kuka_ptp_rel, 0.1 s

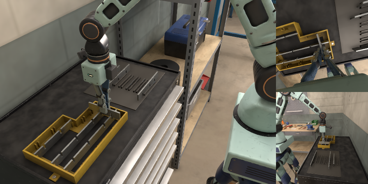R joints -6 27 5 106 -3 47 17, 498 82 61, 0 0 -100, -8 -100 0, 4. Torso joints 439. Base. Camera 143 624 604, 32 -73 -61, -92 -39 -1

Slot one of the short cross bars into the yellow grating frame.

PTP_REL {A1 -0.02, A2 0.29, A3 -0.03, A4 0.04, A5 -0.03, A6 -0.32, A7 0.02}
GRIP(0.0)
